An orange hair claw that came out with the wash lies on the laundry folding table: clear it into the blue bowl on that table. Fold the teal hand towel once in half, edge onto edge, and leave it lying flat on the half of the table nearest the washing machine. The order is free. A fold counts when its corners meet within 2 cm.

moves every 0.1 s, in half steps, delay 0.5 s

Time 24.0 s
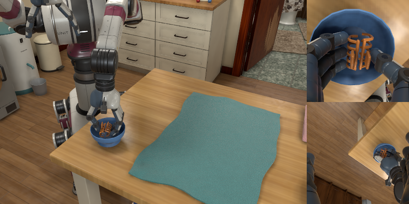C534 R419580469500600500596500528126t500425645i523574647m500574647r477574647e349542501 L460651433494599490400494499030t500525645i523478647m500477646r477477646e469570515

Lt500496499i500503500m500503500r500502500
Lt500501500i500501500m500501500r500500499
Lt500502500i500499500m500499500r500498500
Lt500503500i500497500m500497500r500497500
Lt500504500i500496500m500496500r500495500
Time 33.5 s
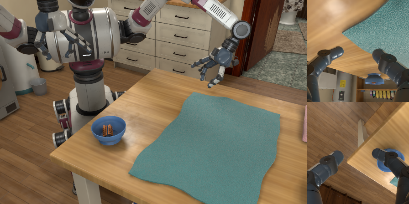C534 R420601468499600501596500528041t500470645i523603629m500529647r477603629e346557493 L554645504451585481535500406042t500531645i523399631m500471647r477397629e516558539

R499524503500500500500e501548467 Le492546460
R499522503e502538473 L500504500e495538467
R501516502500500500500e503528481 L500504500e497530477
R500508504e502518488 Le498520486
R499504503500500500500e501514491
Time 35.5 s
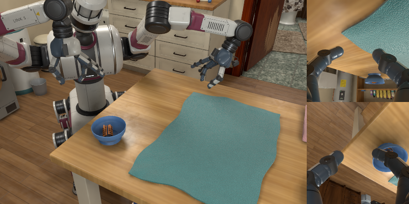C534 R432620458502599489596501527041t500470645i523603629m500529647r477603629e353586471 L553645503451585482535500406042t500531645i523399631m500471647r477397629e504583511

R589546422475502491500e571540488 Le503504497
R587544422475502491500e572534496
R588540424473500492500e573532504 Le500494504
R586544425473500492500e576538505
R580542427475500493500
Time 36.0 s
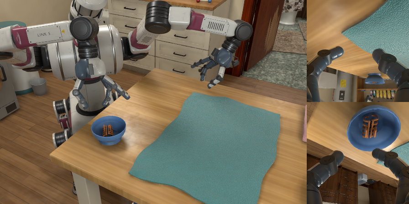C534 R454631437508595469596501526041t500470645i523603629m500529647r477603629e371591467 L554645503451585482535500406042t500531645i523399631m500471647r477397629e504583511

R571536438478500494500
R557526450482500493500
R541520463487500495500
R521512478490500498500
R510504492
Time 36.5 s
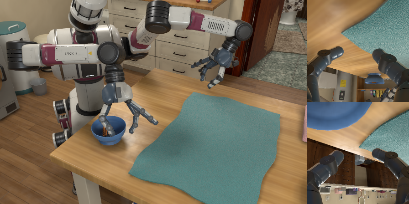C534 R479643415513584448597501525041t500470645i523603629m500529647r477603629e395603467 L554645503451585482535500406042t500531645i523399631m500471647r477397629e504583510

hold
R500498500499498498500
R500500500
hold
hold
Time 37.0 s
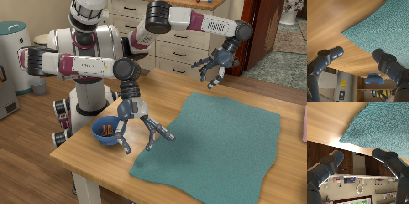C534 R488648407514579440597501524041t500470645i523603629m500529647r477603629e405608470 L554645503451585482535500406042t500531645i523399631m500471647r477397629e504583511

R502514488 L490516498502492495500
R501528478 L480532493503484492500
R504536472 L475542491505480491500
R505534472500502500500 L475542491503482492500
R505532476 L480536493502488495500
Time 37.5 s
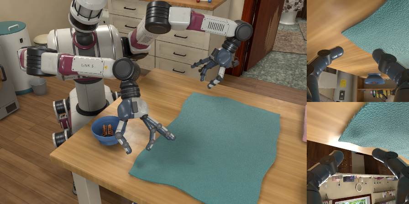C534 R488647407516578440597500525041t500470645i523603629m500529647r477603629e404608469 L554645503451585482535500406042t500531645i523399631m500471647r477397629e504583511

R502528480 L484530494501494497500
R503522481 L489526494
R503518486 L489520494
R503510492 L492512497
hold
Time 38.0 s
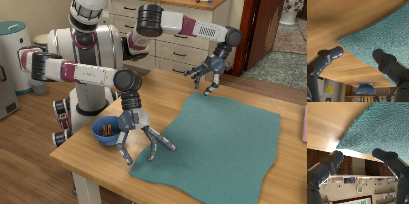C534 R489655401515579440597500524041t500470645i523603629m500529647r477603629e407613469 L548654501459588478547500412042t500531645i523399631m500471647r477397629e496585506

R501508497
Ri500499501m500501500
Lm500498501
Rt500505500m500495500 L500508496t500496501i500498498m500504501
R504506498
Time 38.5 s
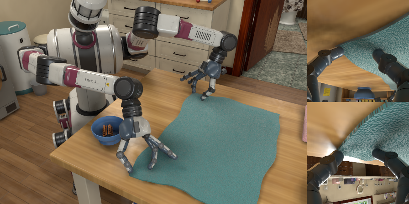C534 R489658398515578440597500524041t500470645i523603628m500528647r477603629e410617470 L546658501460589477549499413041t500531645i523399631m500472646r477397629e493586505

R506506500498500501500e504510498 L501510493t500496500
R508508499t500505500m500495500 L503510492t500495500m500505500
R506508500498500501500t500505500m500495500 L503510492t500495500m500505500
R507506501498500501500m500495500 L503510492t500495500m500505500
R506506500498500501500t500505500m500495500 L501510493t500495500m500505500
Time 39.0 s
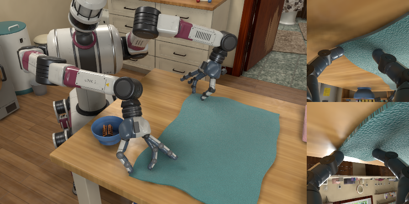C534 R489658398516578440597499524039t500471645i523603628m500528646r477603629e410617470 L546658500460589477549499413040t500530645i523400631m500472646r477397629e493586505

R508508499498500501500t500505500m500495500 L501510493t500495500m500505500
R509508501498500501500t500505500m500495500 L503510492
R507508501498500501500t500505500m500495500 L503510492t500496500m500504500
R507508501t500505500m500495500 L503510492t500496500m500504500
R506508500496500502500t500505500m500495500 Lt500496500m500504500
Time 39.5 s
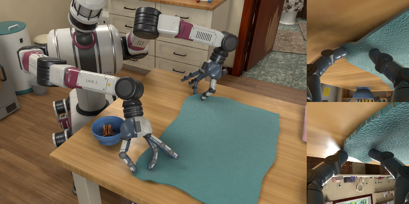C534 R491658398516577438597499524028t500477645i523603629m500522647r477603629e411618470 L547658499460589477549499413031t500525645i523400632m500477646r477397629e494587504

R508508499t500505500m500494500 L504510494m500504501
R506508500t500505500m500494500 L503510492t500497501m500504501
R509508501499500503500t500505500m500494499 L503510492t500497501m500504501
R509508501t500505500m500493499 L503510492t500497501m500505500
R507508501496500502500t500505500i500501499m500493499 Lt500496501m500506500
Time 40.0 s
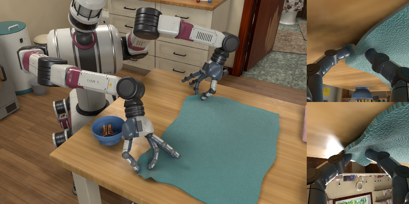C534 R492658399517576437597499524017t500483645i523602630m500517647r477603629e411618470 L547658498460589477549499413020t500519644i523400632m500481646r477397629e494587504

Rt500505500 Lt500496501m500506500
R504508498499500503500t500505500m500493499 Lt500496500m500505500
Rt500506500m500497499 Lt500501500m500506500
Rt500506500 Lt500499499m500502499
R503506501t500507497i500500499m500487495r500499501 L499508498503500501500t500488495i500499499m500517492r500503502e501510493
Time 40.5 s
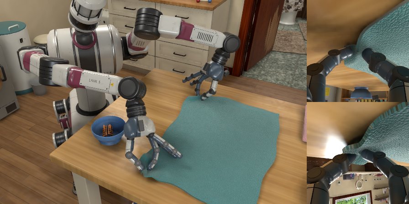C534 R493658399517575436597499524005t500489645i523602630m500512647r477603629e412618471 L548658497460589477549499413011t500514644i523400632m500486647r477397629e495587504

R500486504502502499500t500517490i500496504m500470484r500495504e497496499 L500490500504498500500t500478489i500502501m500531481r500506505
R495464509507506495500t500526483i500494505m500457472r500494505e493486499 L501466502506496500500t500471484i500505504m500540472r500506505
R490440513509508490500t500528481i500494505m500456468r500494505 L499440507507496497500i500506505r500506505
R488428518510510487500i500492506m500457469r500494505 L499428509508496499500i500504503m500538473r500506505
R486426519512512486500i500495503r500494505 L502428510510496498500i500503502r500507505
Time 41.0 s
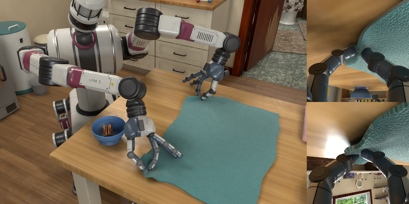C534 R493658399517574435597499524002t500493646i523602630m500512648r477603629e412618471 L548658497460589477549499413007t500514645i523400632m500489647r477398629e495587504

R486430523514514486500i500498501r500493505 L506432510512494497500i500503502r500507504
R480432535517516480500r500493504 L510434513514492496500i500503502r500507504e497490508
R472436547522520475500i500502498r500496503 L517438519516490496500i500503502r500507504e505498502
R465446560527526471500r500495503e439468480 L525448522519490494500r500507504
R462458570531530470500r500495503 L529458527523488493500r500507504
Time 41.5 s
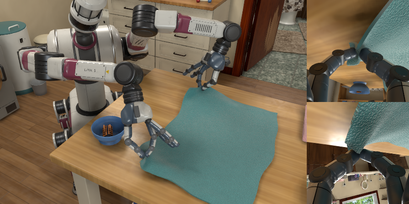C534 R492645402519577439598490518000t500494645i523590639m500509647r477595635e410613471 L548645498462591481552504414002t500511644i523408638m500491646r477406636e492584506

R457468572533532471500r500498501 L523466529522486491500
R452472572534530473500r500498501 L512472534520486491500r500504502
R450480571529526477500r500498501e427490481 L495480541518490492500
R448488563525522483500e434498482 L481488543515492494500
R454496550521516487500r500498501 L471494538510492494500
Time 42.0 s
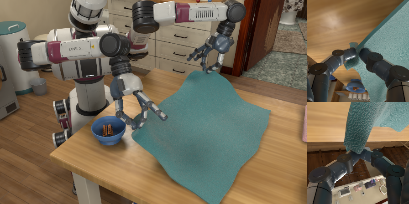C534 R485629414526582450595468496000t500494645i523584643m500509647r477587641e399602469 L553629503468594491559513420002t500511644i523412641m500491646r477417643e492582508

R463500537516512491500i500505497 L470498532508494494500
R479502522r500498501 L480500519
hold
hold
hold
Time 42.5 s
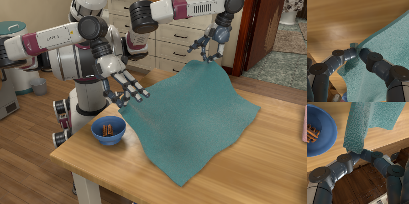C534 R473623432533587463582454465000t500494645i523584643m500509647r477583643e380598464 L553624513475597503568520429002t500511644i523412641m500491646r477422645e490582508

Rr500499500
hold
Rr500499500
Rr500498501
Rr500497501
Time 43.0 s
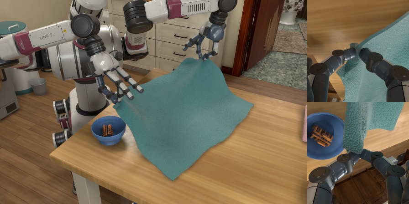C534 R469623436534588466579454460000t500494645i523588640m500509647r477581644e374597463 L549623516476597506569521431002t500511644i523412641m500491646r477422645e485581507

Rr500498501
R504504494503504497500 L506504498500498500500
R519512483505510491500 L518510490501496497500
R535520470506518484500 L530518483501494493500
R547524461509524481500 L538524477501492491500
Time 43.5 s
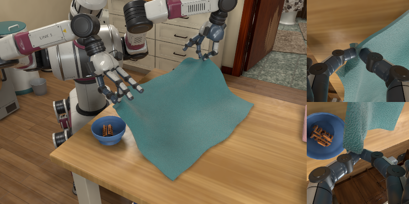C534 R469623436534588466579454460000t500494645i523589640m500509647r477579645e374597463 L549623516476597506569521431002t500511644i523412641m500491646r477422645e485581507

R550526459510526478500e532530493 L542524476499490492500
R552524459511526476500e534534492 L546524474499488492500
R551526457513526475500 L546524470500488489500
R551524455513528473500 L545522464500490489500
R550524453514528472500 L547522461498490490500
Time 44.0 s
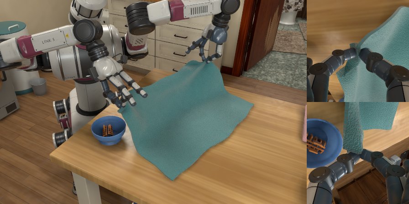C534 R474626432538586467571450451000t500494645i523589640m500509647r477578645e376599463 L554626514479598506572519433002t500511644i523412641m500491646r477422645e487583506

R549524456516528471500 L548524458498488490500
R547528456516528471500 L548526458497488488500e523528488
R543532458516528471500 L544530460497488488500e520532485
R540536461517528473500 L539534464497488488500
R535540466518524475500 L534538468498488490500
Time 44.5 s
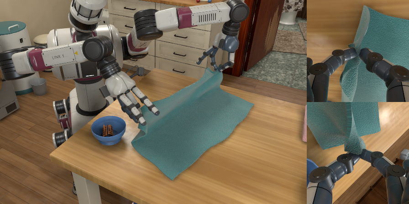C534 R488632421548581466545445430000t500494645i523589640m500509647r477578645e386606462 L566632506486599504579513440002t500511644i523412641m500491646r477422645e494588504

R531540470515520479500 L532540473499490492500
R527542476512516482500e519540499 L526540478499492492500
R522540480507512486500t500524484m500461471 L520538481
R517540484505508491500 L517536484498498496500
R512536488 L514534488
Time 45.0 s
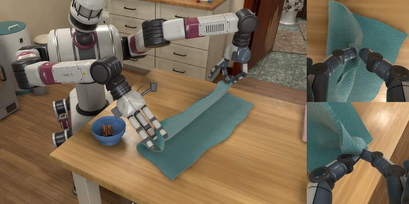C534 R500640410558574466513451414000t500495645i523589640m500509647r477578645e395615462 L577640495495600501586505449002t500511644i523412641m500491646r477422645e501595501

R511532491m500460470 L510532492499498498500
R508528492 L506526493
L505516496
Rt500520488i500497502m500465476r500496502
Rt500514491i500495503m500473483r500493503
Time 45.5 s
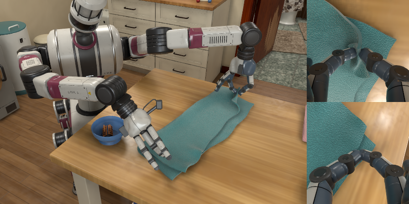C534 R506650404563570466497458409000t500497643i523589640m500507647r477578645e400623462 L583650490500600501588500453002t500511644i523412641m500491646r477422645e505601499

Rt500507495i500494504m500482490r500493503
R499502498t500501498i500495503m500492496r500493502
R493502494t500498499i500502499m500498498r500501499
R486500486i500507495r500510496
R480502483i500510494m500498499r500515493
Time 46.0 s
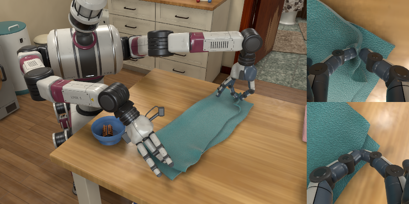C534 R507655403563570465497458410000t500497643i523587641m500507647r477576646e402626463 L585654489500600500589500454002t500511644i523412641m500491646r477422645e506603498

R480502483i500509494r500514493
R480502484i500509494r500510495
R480502484t500494501i500513490m500503501r500519488
R486502488t500497501i500511491m500500501r500517488
Rm500499501
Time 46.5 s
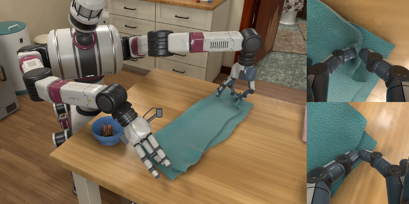C534 R505655401563570465497457410000t500493643i523585642m500508646r477576646e401626463 L585654489500600500589500454002t500511644i523412641m500491646r477422645e506603498

Rt500499501
Rt500500501m500498500
Rt500501501m500498500
R504498500503504497500t500493500m500509499
R513492501507510491500t500484500m500518499
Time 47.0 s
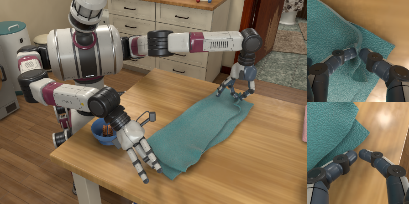C534 R500655398563570465497458410001t500490644i523600631m500509647r477600632e398627461 L585654489500600500589500454002t500511644i523412641m500491646r477422645e506603498

R522486501513514484500t500483500m500519499
R529484503516518480500m500513500
R532488504519520477500e521510509
R535492505520522476500m500502500e521514509
R535500505522522475500t500499500
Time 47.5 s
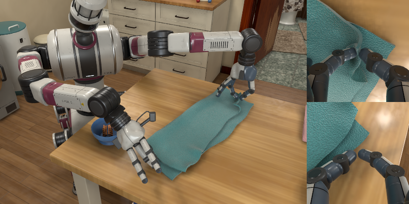C534 R501655398563569465495459409005t500487645i523603629m500510647r477603629e398627461 L585654489500600500589500454002t500511644i523412641m500491646r477422645e506603498

R532506504520522476500
R528510505517518480500
R520516502512510486500
R513520499507506491500
R507518497
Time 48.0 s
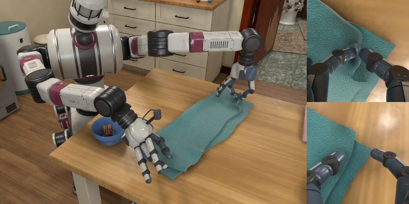C534 R509652399569563464472477407036t500472645i523603629m500526647r477603629e403628463 L585654489500600500589500454002t500511644i523412641m500491646r477422645e506603498

R503514497
R504514498
R503514497
hold
hold
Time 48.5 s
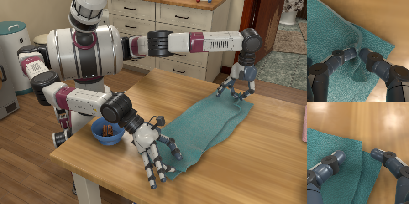C534 R515655399573557463460493409036t500472645i523603629m500526647r477603629e406631465 L585654489500600500589500454002t500511644i523412641m500491646r477422645e506603498

hold
Rt500502500m500498500
Rt500504500m500495500
hold
Rt500504500m500495500
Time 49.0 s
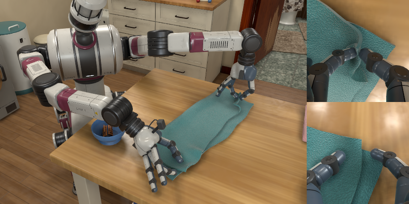C534 R515658399574557463460493409036t500472645i523603629m500526647r477603629e407633465 L584654489500600500589500454002t500511644i523412641m500491646r477422645e506603498

Rt500504500m500495500
Rt500504500m500495500
Rt500504500m500495500
Rt500505500m500495500
Rm500495500
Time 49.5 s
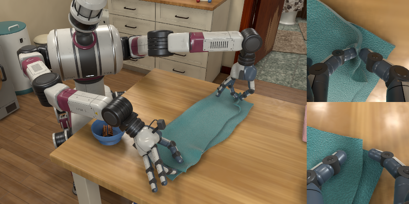C534 R516658399574557463460494409030t500474645i523603629m500522647r477603629e407633465 L585654489500600500589500454002t500511644i523412641m500491646r477422645e506603498

Rt500505500m500495500
Rt500505500m500495500
Rt500506500m500494500
Rt500506500m500494500
Rt500501499m500493499
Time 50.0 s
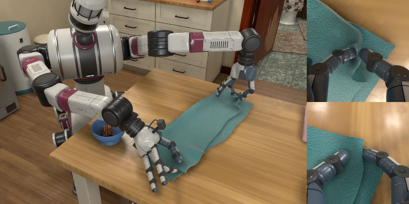C534 R516658399574557463460494409020t500477645i523603629m500515647r477603629e407633465 L585654489500600500589500454002t500511644i523412641m500491646r477422645e506603498

R499506498t500501499m500492499
Rm500492499
Rt500505499m500493497
Rt500517494i500498502m500476487r500498502
Rt500527488i500495504m500463475r500495505
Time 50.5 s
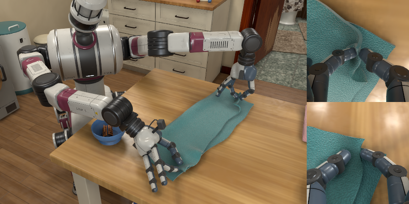C534 R516657399574557463460494409013t500480646i523603629m500511648r477603629e407633465 L585654489500600500589500454002t500511644i523412641m500491646r477422645e506603498

Rt500529484i500492507m500463471r500492507
Rm500465473r500493506
Rt500528485i500494505r500494505
Ri500494505r500494504
Rr500495503
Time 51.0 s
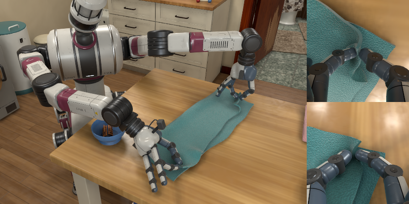C534 R515658399574556463460493409003t500482645i523602630m500503645r477602630e407633465 L584654489500600500589500454002t500511644i523412641m500491646r477422645e506603498

Ri500496502r500496502
Ri500497502r500494503
Ri500496502r500493504
Ri500495503r500493504
Ri500496502r500493504
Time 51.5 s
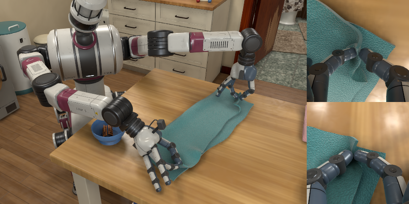C534 R516658399574557463460493409001t500483644i523592638m500502644r477591638e407633465 L585654489500600500589500454002t500511644i523412641m500491646r477422645e506603498

Ri500496502
Rr500494503
Ri500497501
Ri500497501
Ri500497501
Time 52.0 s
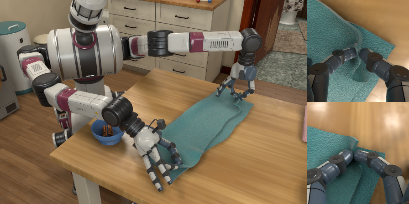C534 R515658399574557463460493409001t500483644i523585642m500502644r477586641e407633465 L585654489500600500589500454002t500511644i523412641m500491646r477422645e506603498

Ri500497501r500495502
hold
Rr500495503
Rr500495503
hold
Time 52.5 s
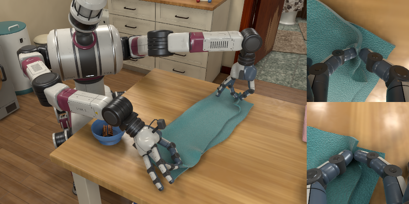C534 R515657399574557463460493409001t500483644i523580644m500502644r477584642e407633465 L585654489500600500589500454002t500511644i523412641m500491646r477422645e506603498

Rr500496502
R498504496
R492496492
R486490488
R480490484m500466474r500497501
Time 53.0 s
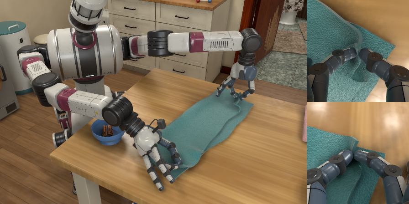C534 R515657399573557463460492409001t500483644i523578645m500502644r477583643e407633465 L584654489500600500589500454002t500511644i523412641m500491646r477422645e506603498

R480492484t500524488i500499501m500470479r500497501
R480498484t500518492i500497502m500478486r500496501
R480502484t500513495m500485492
R480504484i500499500r500499500
R484504487r500501500
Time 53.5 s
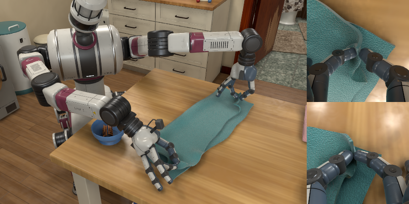C534 R514656397573557463459493409000t500483644i523578645m500501644r477580645e406632465 L585654489500600500589500454002t500511644i523412641m500491646r477422645e506603498

Ri500502499
Rt500516493m500480488r500502500
Rt500519491m500476485
Rt500522490m500473482
Rt500525488m500470479
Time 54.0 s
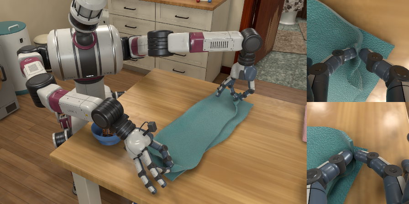C534 R509656394574557463460493409002t500483645i523575646m500502645r477575646e403632463 L584654489500600500589500454002t500511644i523412641m500491646r477422645e506603498

R497500499t500528485m500465473
R494502500
R489504505
R492504506t500528485
hold
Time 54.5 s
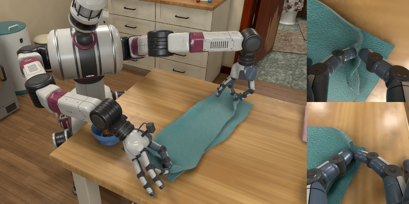C534 R508656393574557463460493409001t500483645i523577645m500502645r477578646e402632462 L584654489500600500589500454002t500511644i523412641m500491646r477422645e506603498

Rt500527486m500467475
Rt500522490i500498501m500474483r500499500
Rt500516493i500496501m500482489r500498501
Rt500513495i500498500m500485492r500500499 Lt500476486m500536475r500499499
R498500496t500504497i500509495m500499497r500510495 L502500499t500490493i500495496m500519488r500491495
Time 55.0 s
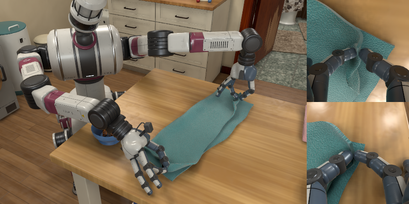C534 R507656394574557463459493409000t500483645i523577645m500501644r477578646e399632461 L584654489500600500589500454002t500511644i523412641m500491646r477422645e506603498

R498500494t500491500i500518491m500518501r500517491 L506498498t500511500i500492494m500493499r500484491
R498498494t500485500i500524486m500527502r500519489 L507498497t500521501i500487490m500479501r500482489
R498498494t500484501m500527502r500513491 L506498498t500523501i500489491m500477501r500485490
R498496494t500490501i500511492m500516501r500508494 L506496498t500517501i500492493r500490492
R498498494i500506495m500506500r500506494 L506496498t500507500m500493500r500494495
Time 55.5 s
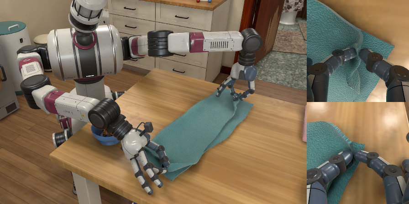C534 R507656394574557463460493409001t500483645i523575646m500502645r477577646e399632461 L585654489500600500589500454002t500511644i523412641m500491646r477421645e506603498

R498498494r500505495 L506498498m500499500
R498498494i500501499 L505498496i500499500
R498498494 L505498496t500499500
R498498494 L506498498
R498498494 L506498498
